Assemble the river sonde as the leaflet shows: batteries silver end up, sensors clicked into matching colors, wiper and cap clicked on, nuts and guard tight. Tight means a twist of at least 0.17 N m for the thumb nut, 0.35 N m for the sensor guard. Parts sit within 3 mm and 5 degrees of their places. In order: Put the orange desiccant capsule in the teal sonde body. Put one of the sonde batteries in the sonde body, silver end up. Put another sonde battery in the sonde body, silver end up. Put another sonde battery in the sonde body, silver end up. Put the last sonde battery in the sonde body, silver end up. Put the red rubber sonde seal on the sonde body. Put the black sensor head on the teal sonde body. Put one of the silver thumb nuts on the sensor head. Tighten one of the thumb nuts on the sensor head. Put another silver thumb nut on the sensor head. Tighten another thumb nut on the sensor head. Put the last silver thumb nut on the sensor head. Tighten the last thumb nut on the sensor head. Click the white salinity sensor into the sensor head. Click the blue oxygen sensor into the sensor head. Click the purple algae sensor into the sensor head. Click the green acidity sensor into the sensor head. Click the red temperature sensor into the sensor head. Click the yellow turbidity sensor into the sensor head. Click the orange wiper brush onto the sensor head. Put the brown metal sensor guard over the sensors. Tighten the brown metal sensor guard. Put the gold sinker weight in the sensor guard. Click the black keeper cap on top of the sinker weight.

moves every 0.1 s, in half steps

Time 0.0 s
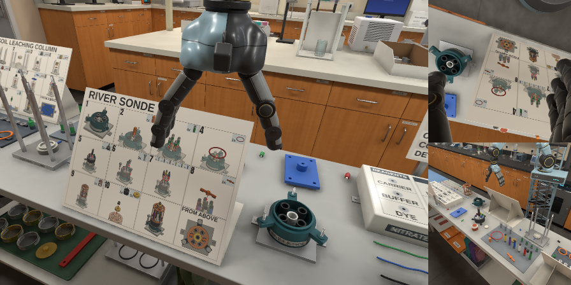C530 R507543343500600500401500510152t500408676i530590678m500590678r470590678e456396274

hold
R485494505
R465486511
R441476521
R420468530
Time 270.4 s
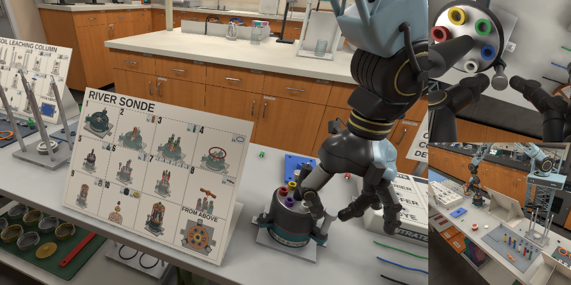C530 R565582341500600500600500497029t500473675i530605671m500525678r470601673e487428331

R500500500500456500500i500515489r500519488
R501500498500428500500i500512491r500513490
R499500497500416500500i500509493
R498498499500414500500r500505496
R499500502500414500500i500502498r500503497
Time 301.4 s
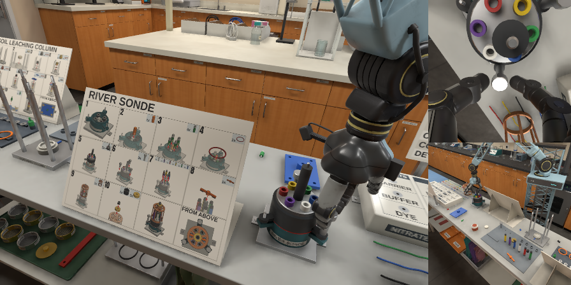C530 R565583341500600500574500567029t500473676i530623658m500525678r470623658e491427320

R500498500500418500500r500501499
R500498500500444500500
R500498500502476501500
hold
hold
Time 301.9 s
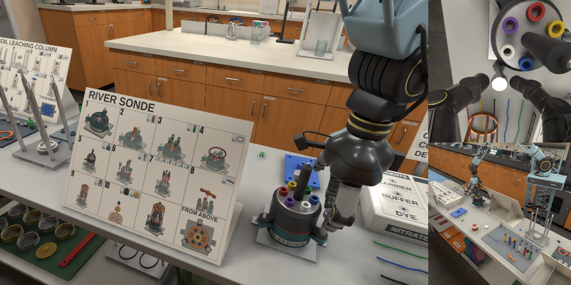C530 R565583341500600500534500594029t500473676i530625657m500525678r470624657e494426314

Rt500501500m500499500
Rt500505500m500495500
hold
Rt500505500m500495500
Rt500501500m500499500
Rt500504498i500498502m500493497r500498502
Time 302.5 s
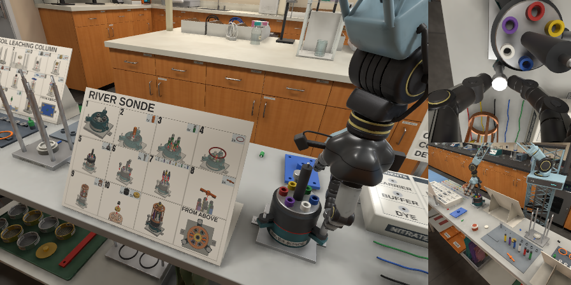C530 R565582341500600500534500594022t500476676i530625657m500522678r470624657e494426314

Rt500509496i500494505m500485494r500496504
Rt500513495i500493506m500479492r500493506
R498500499498502499500i500492506r500492506
R498500499498528499500i500492506r500492506
R498500499500562500500i500492506r500492506
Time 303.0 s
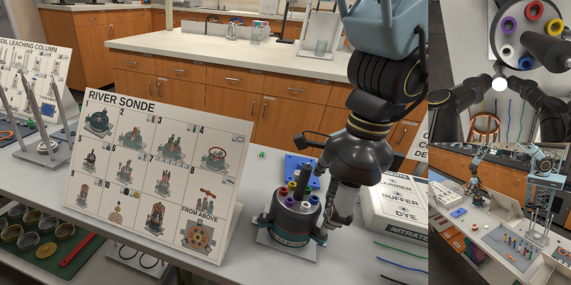C530 R565583341500600500541500591019t500478675i530615665m500520677r470615664e493426316

R500500500500582500500i500492505r500492505
R500500500500586500500i500492505r500492505
R500498500500586500500i500492505r500492505
R500498500500586500500i500492505r500492505
R500500500500586500500i500493504r500492504
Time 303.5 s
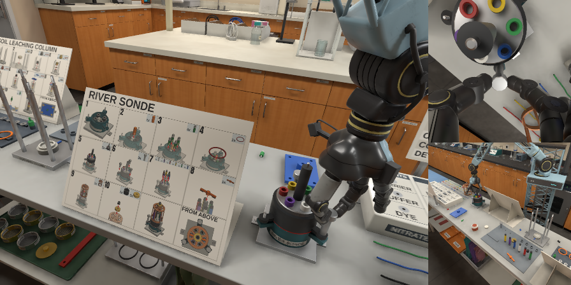C530 R565583341500600500593500537019t500478675i530603673m500520678r470603672e489427326

R498498499500582500500i500496502r500493504
R498498499500556500500i500498501r500494503
hold
R500498500499504502500i500498501
hold
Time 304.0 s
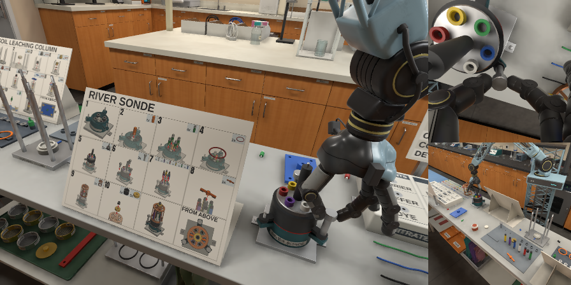C530 R565583341500600500600500496019t500478675i530599675m500520678r470595676e487429331

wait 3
Rt500508498m500488496
R498500499t500501500m500498500
Rt500499500m500501500
hold
Rt500499499m500500499
R500500500t500499500m500500499
Rt500497500m500502500
Rm500503500
Rm500502500
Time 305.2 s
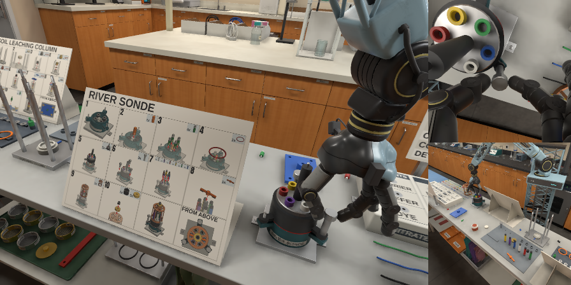C530 R565583341499600500600501496027t500474676i530597676m500524678r470595676e487429331

Ri500511494m500502500r500512494
R500500500500488500500t500499500i500516490r500519490
R500500500501454498500i500516490r500518489
R500498500501426498500i500514490r500512491
R499498497500416500500i500512491r500507495
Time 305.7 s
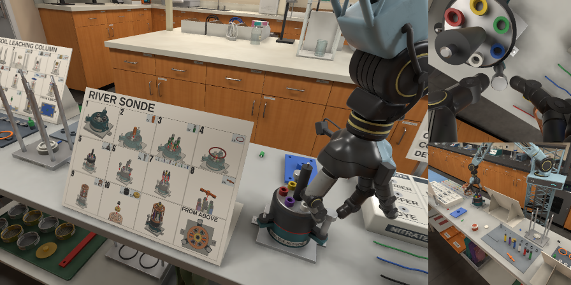C530 R565583341500600500597500525029t500473676i530615665m500525678r470612667e488428327

R498500499500416500500i500509493
R500500500500414500500
R500500500500414500500r500505496
R501500498500416500500i500502498r500505496
R500500500500428500500r500505496
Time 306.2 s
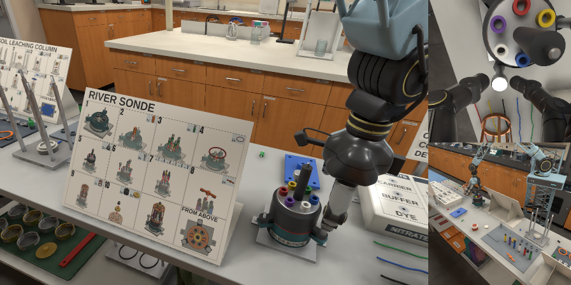C530 R565583341500600500544500590029t500473676i530623659m500525678r470620661e493426317

R500498500500460500500r500505495
hold
R500500500r500504496
hold
hold
Rt500501500i500502498r500504496
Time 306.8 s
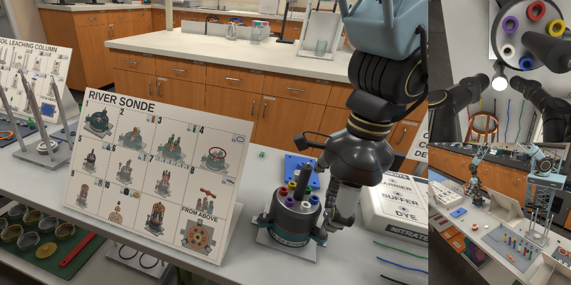C530 R565583341500600500534500594029t500473676i530623659m500525678r470621660e494426314

Rt500504500m500496500
Rt500507500m500493500
Rt500504500m500491500
Rt500501500m500499500
Rt500504499i500502498m500495498r500504496
Rt500509497i500498501m500487495r500501500
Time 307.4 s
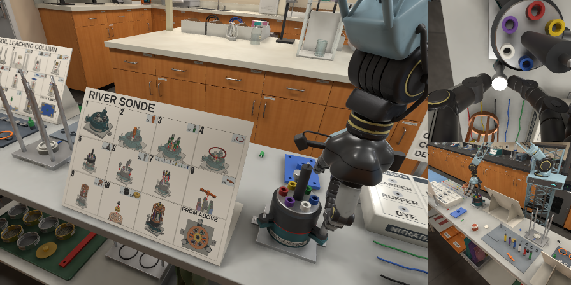C530 R565583341500600500535500594022t500476676i530622659m500521678r470620661e493426314

Rt500513495i500494505m500480492r500496503
R498500499500502500500i500493506r500493505
R498498499500528500500t500513495i500494504m500480492r500492506
R498498499500560500500i500495503r500492505
R500498500500580500500i500495503r500492505
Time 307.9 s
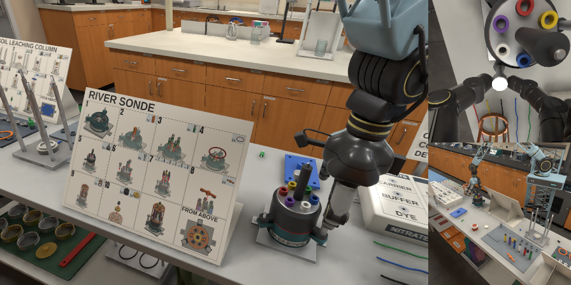C530 R565583341500600500547500588019t500478675i530611668m500520678r470612667e492426317

R500498500500586500500i500492505r500492505
R500498500500586500500i500492505r500492505
R500498500500586500500r500493504
R500498500500586500500
R500498500500584500500
